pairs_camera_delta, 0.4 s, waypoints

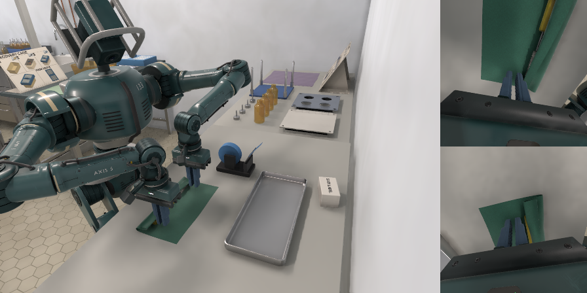R -155 199 770, 5 88 48, -91 -15 38, 8. L -84 116 918, 5 88 48, -91 -15 38, 9. Base. Camera 1440, -5 -88 -48

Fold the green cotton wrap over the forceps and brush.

R: position x=-11 y=-3 z=-24 rotation rx=+0.2 ry=+0.0 rz=+0.0 grip=+17 | L: position x=-11 y=-1 z=-29 rotation rx=-0.2 ry=-0.1 rz=+0.1 grip=+16 | base forward=+0 left=+0 turn_left=+0.0
